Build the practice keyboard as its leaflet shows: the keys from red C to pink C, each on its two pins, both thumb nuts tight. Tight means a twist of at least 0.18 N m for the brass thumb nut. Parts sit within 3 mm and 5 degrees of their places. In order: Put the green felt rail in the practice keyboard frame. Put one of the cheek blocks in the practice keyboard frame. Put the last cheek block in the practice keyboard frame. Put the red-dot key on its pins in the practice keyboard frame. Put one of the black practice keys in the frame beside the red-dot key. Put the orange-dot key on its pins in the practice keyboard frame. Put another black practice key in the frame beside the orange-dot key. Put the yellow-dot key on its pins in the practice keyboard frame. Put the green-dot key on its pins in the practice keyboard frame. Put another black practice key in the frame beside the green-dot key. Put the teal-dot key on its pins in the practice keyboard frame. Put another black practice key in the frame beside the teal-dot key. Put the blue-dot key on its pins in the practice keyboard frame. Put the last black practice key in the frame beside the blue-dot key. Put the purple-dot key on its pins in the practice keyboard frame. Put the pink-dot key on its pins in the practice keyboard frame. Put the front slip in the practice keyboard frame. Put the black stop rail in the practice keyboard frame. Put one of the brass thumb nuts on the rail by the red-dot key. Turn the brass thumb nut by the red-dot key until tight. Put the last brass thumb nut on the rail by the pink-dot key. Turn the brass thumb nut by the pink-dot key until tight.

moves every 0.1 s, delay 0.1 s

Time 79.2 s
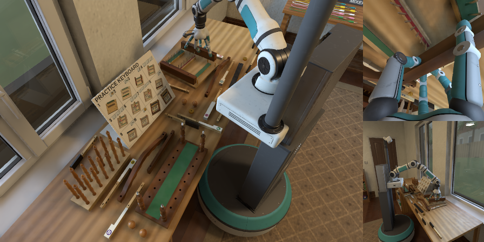C551 R532732587508600496558499581025t500478645i596469642m513516646r488515646l411471645e563609516

R501505500m495483491r506478487
R502506500
R501506500
R501506500
R501506499
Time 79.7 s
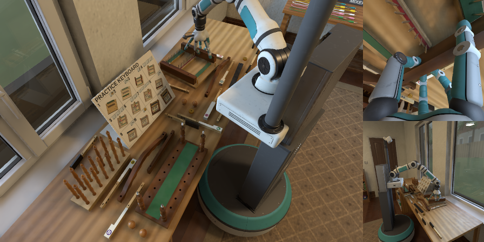C551 R532734587508600496558499581025t500478645i596469642m513516646r488515646l411471645e563610517

R501506500
R501506500
R502506500
R502505500
R502505500
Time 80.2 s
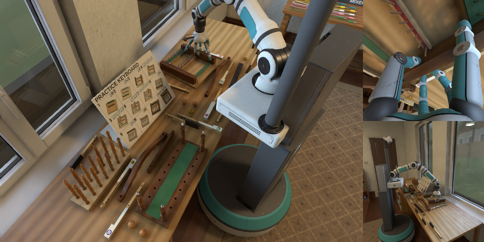C551 R532738587508600496558499581025t500478645i596469642m513516646r488515646l411471645e563612518

R501506500
R501505500
hold
hold
R501500500
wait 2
